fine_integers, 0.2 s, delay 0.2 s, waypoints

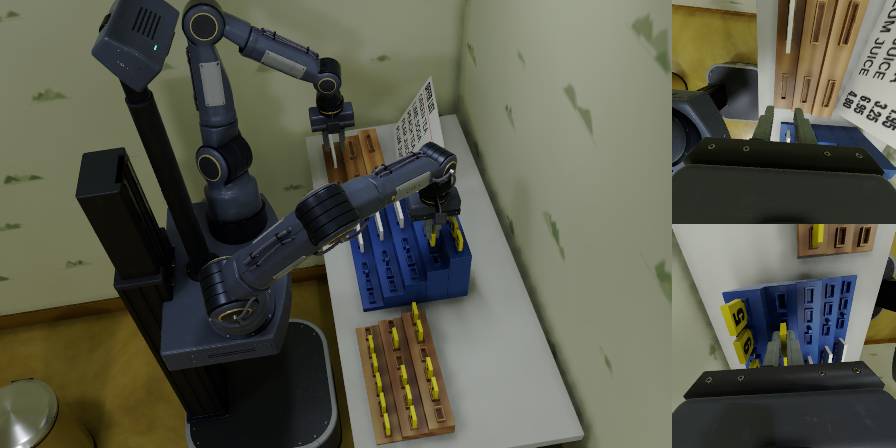R 526 -80 186, 0 0 -100, -100 0 0, 7. L 344 269 183, 0 0 -100, 100 0 0, 28. Base. Camera 267 -1039 1370, 3 66 -75, 99 -13 -8
52631,-7977,18609,22215,-22199,6,687,34381,26883,18340,-22198,-22195,30,2819,0,0,0

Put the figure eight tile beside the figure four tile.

52657,-8003,18567,22195,-22257,19,0,34377,26835,18354,-22171,-22310,-12,2819,28,19,-6
